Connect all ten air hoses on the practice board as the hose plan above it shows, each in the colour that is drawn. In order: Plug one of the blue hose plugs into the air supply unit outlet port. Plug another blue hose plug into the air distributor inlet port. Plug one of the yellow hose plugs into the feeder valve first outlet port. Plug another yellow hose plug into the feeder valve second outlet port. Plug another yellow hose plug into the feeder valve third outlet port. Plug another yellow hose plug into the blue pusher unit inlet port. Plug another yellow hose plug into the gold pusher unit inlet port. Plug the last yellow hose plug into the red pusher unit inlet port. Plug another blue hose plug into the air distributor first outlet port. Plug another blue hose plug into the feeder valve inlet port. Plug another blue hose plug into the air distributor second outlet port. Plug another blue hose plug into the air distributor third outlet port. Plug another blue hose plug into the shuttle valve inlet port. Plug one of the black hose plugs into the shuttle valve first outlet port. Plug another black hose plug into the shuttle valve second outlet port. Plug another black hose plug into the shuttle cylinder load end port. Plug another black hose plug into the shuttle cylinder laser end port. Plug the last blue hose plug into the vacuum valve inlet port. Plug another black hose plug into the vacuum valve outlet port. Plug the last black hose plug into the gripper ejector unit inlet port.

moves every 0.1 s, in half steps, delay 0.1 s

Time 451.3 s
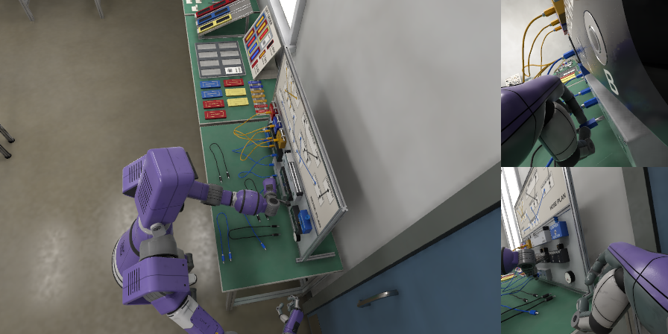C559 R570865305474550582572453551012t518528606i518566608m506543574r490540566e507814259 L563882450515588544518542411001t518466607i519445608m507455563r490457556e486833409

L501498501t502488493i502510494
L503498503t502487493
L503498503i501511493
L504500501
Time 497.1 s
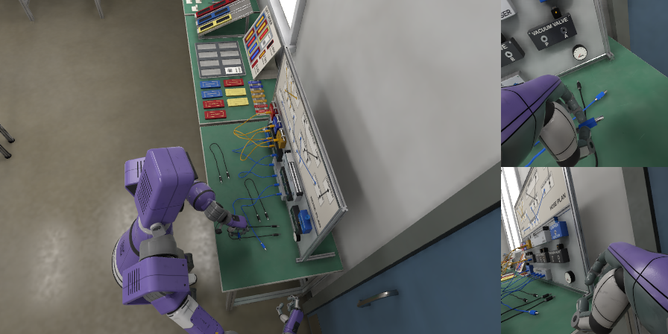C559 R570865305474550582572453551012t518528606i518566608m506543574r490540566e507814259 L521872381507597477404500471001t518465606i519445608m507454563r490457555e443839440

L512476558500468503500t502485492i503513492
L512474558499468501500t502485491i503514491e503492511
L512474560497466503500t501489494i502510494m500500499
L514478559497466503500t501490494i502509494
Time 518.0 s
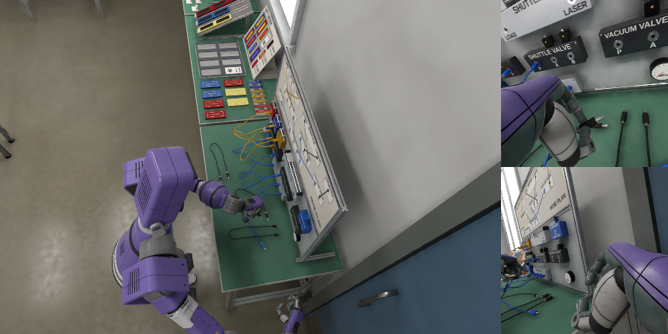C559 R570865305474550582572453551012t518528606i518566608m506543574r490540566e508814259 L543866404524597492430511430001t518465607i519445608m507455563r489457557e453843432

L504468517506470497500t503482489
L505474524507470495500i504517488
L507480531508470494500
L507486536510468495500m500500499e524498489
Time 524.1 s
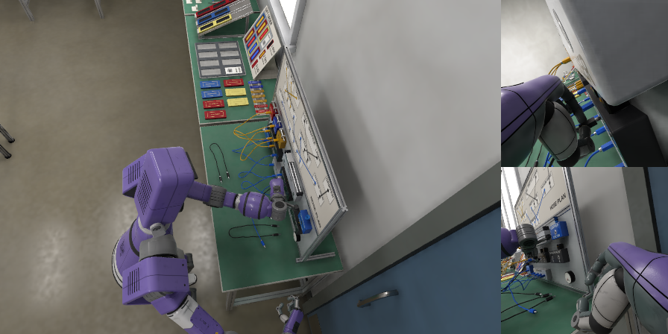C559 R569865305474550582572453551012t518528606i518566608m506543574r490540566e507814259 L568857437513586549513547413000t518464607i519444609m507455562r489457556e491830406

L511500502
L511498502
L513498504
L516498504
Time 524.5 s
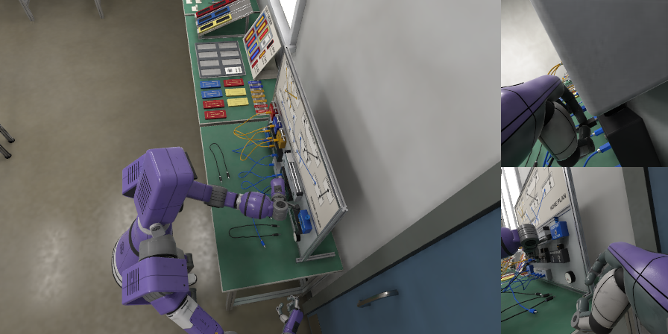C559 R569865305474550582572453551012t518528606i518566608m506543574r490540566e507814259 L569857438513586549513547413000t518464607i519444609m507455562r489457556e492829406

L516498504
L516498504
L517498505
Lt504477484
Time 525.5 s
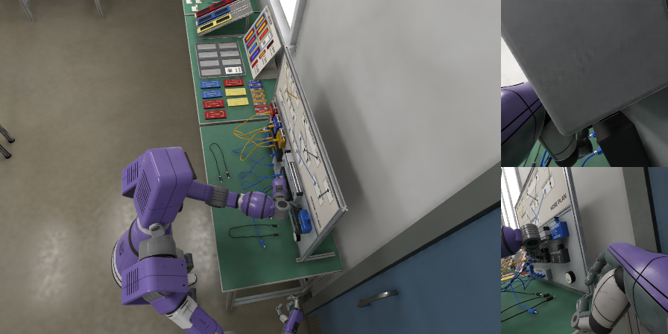C559 R569865305474550582572453551012t518528606i518566608m506543574r490540566e507814259 L570857438513586549513547413000t516464606i518444609m507455562r489457556e494827405

L503498500
L499498499
L496498499
L493498499
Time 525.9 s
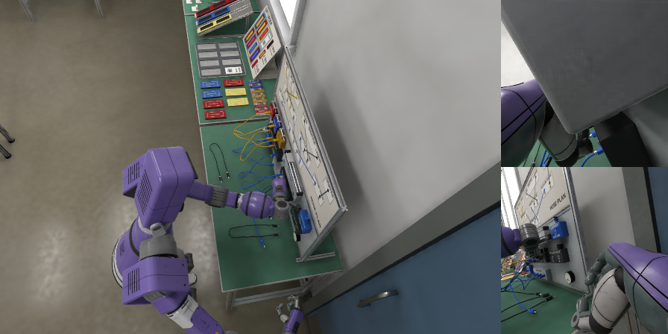C559 R570865305474550582572453551012t518528606i518566608m506543574r490540566e508814259 L570857438513586549513547413000t516464607i519444609m507455562r489457556e493828405

hold
hold
hold
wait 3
L496500499t503482488i504518487
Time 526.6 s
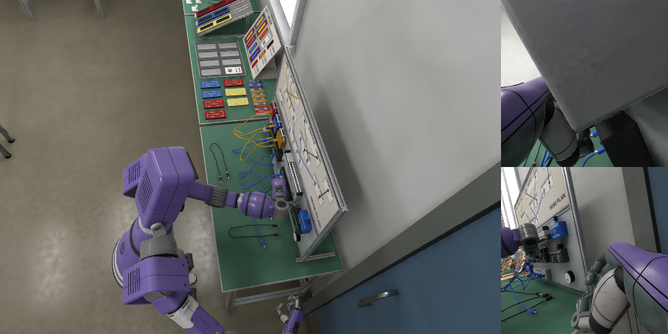C559 R570865305474550582572453551012t518528606i518566608m506543574r490540566e507814259 L570857438513586549513547413000t517464607i519444609m507455562r489457556e492829406

Lt501493496i501507496
Lt500501500i500499500
L497500500t500501500
Lt500502500i500498500
Lt500503500i500497500
Lt500506500i499493500m500501502r500501502
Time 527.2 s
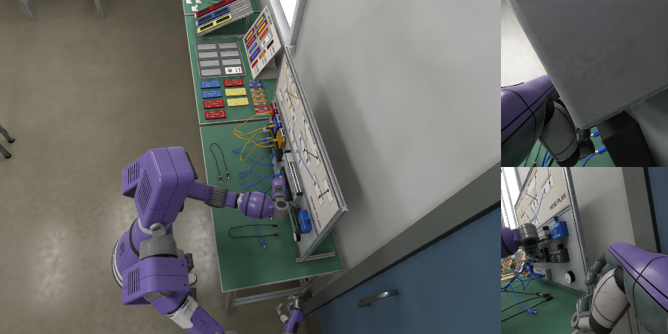C559 R570865305474550582572453551012t518528606i518566608m506543574r490540566e507814259 L570856438513586549513547413002t517466607i519443609m507455562r489457556e492828405

Li499493499m500501506r500501505
Lt500502500i499496499m500502507r501502506
Lm499501507r501502506
Lt500499500m499500506r500501505
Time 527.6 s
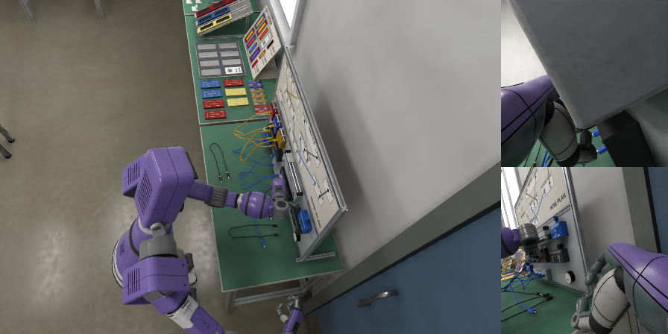C559 R570865305474550582572453551012t518528606i518566608m506543574r490540566e507814259 L570857438513586549513547413010t517471607i517436608m507457569r490459561e492829406

hold
Lr500500502
hold
hold
L484498496
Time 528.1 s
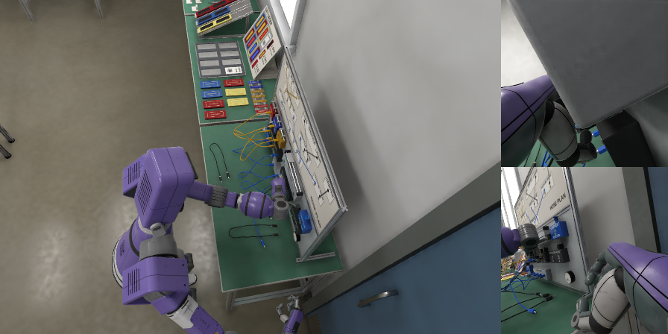C559 R570865305474550582572453551012t518528606i518566608m506543574r490540566e507814259 L570857438513586549513547413009t517470607i517435608m506457574r490460566e492829406

L469494493500502500500
L457482488500510500500
L450472484500516500500
L455474472496516499500
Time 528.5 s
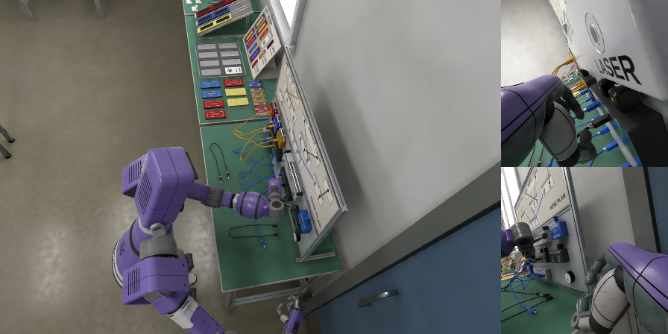C559 R570865305474550582572453551012t518528606i518566608m506543574r490540566e507814259 L563854436516586548509547412009t517470607i517435608m506457574r490460566e483836410

L467484459493514499500e469520510
L482500446487508499500
L494514435483504498500
L501522433481502497500
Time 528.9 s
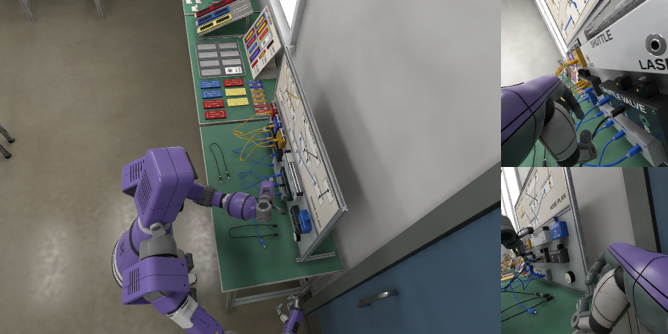C559 R570865305474550582572453551012t518528606i518566608m506543574r490540566e507814259 L557851427521589541502542409009t517470607i517435608m506457574r490460566e479839410

L503524435481500497500
L505530442482502499500
L508540447480506501500
L509550454480508501500e494506480
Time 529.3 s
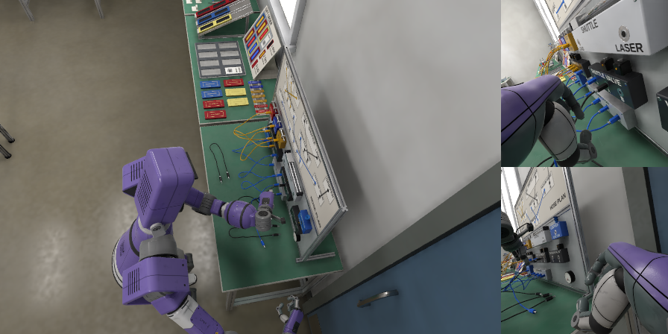C559 R570865305474550582572453552012t518528606i518566608m506543574r490540566e507814259 L558858411523594526500527404009t517470607i517435608m506457574r490460566e478841399

L511556461482510502500e497502497
L514560467480512504500e500500506
L519560471480512504500
L517560478480510504500
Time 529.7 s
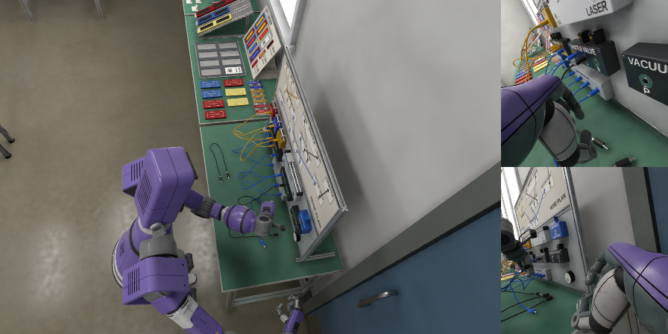C559 R570865305474550582572453552012t518528606i518566608m506543574r490540566e507814259 L560871402523597511492513401009t517470607i517435608m506457574r490460566e478841398

L516564482482510502500
L515568492486508501500
L514570502489506500500e503496511
L509554505493504502500
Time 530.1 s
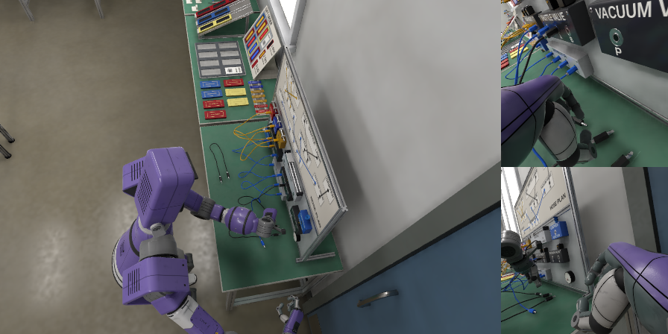C559 R570865305474550582572453551012t518528606i518566608m506543574r490540566e507814259 L564885399521598498486501401009t517470607i517435608m506457574r490460566e478841398

L503532506496502502500e505496515
L500516500
L499506501499500499500
hold
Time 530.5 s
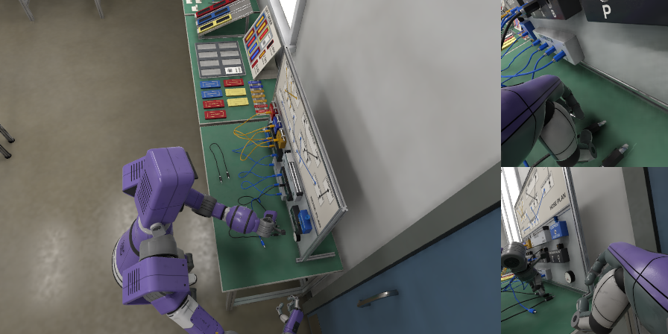C559 R570865305474550582572453552012t518528606i518566608m506543574r490540566e507814259 L565892399520598495485498401009t517470607i517435608m506457574r490460566e479840400

hold
L501506501
L503514503501500501500
L503516503
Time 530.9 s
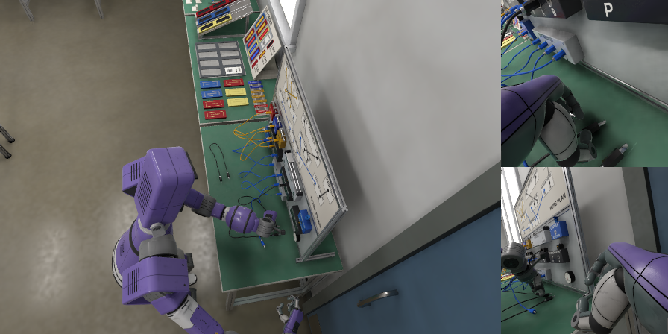C559 R570865305474550582572453551012t518528606i518566608m506543574r490540566e507814259 L565893400520598495485498401009t517470607i517435608m506457574r490460566e479840399

L500516500
L499510499500498500500
L500504500
hold
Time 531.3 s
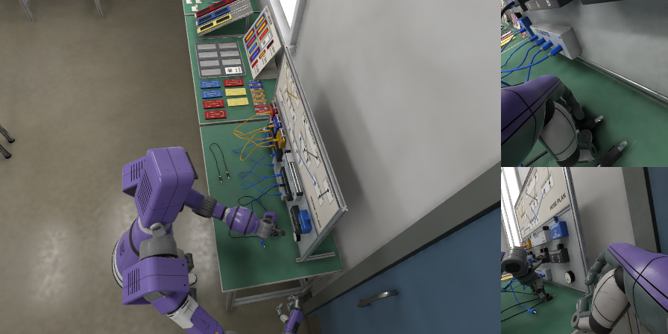C559 R570865305474550582572453551012t518528606i518566608m506543574r490540566e507814259 L565896400520598495485498401009t517470607i517435608m506457574r490460566e479840399

hold
L500500500
hold
L500502500
L500504500
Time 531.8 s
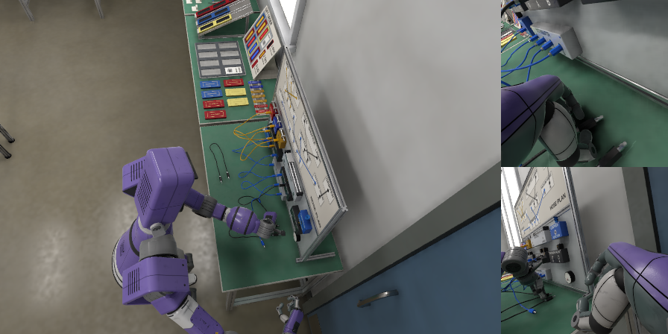C559 R570865305474550582572453551012t518528606i518566608m506543574r490540566e507814259 L565896400520598495486498401009t517470607i517435608m506457574r490460566e480840399

hold
L500504500i500501500
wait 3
L500502500
hold
Li500501500
Lt500499499
